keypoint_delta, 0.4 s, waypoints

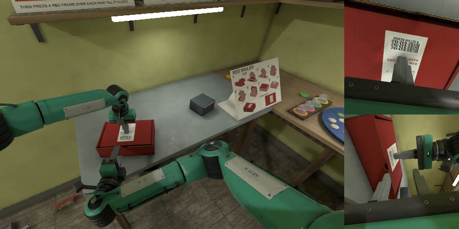R -213 527 367, -6 13 99, -2 -99 13, 45. L -222 566 528, -1 100 0, -100 -1 -7, 0. Base. Head -5 41. Camera 657, 0 66 75, 100 0 0

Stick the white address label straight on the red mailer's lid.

R500500500500500500500500500 L501500462502500500502500500 B500500500 E502501
